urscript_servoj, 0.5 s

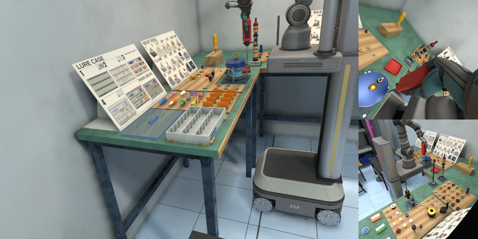R joints -6 -12 23 130 -27 83 126, 298 33 1064, -4 -1 -100, -1 -100 1, 35, tips 4 14 103, 16 60 105, 4 63 106. Torso joints 586. Base. Camera 59 1432 1223, 40 -82 -42, -91 -39 -11
servoj([-0.1042, -0.2120, 0.3982, 2.2647, -0.4734, 1.4545, 2.1937])
rq_move(143)
set_thumb([0.004, 0.014, 0.103])
set_index([0.016, 0.060, 0.105])
set_middle([0.004, 0.063, 0.106])
set_torso([0.586])
set_base([0.000, 0.000, 0.0000])

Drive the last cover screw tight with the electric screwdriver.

servoj([-0.1050, -0.2059, 0.4010, 2.2721, -0.4736, 1.4445, 2.2035])
rq_move(190)
set_thumb([0.011, 0.051, 0.091])
set_index([0.017, 0.036, 0.096])
set_middle([0.003, 0.048, 0.101])
set_base([0.000, 0.000, 0.0001])
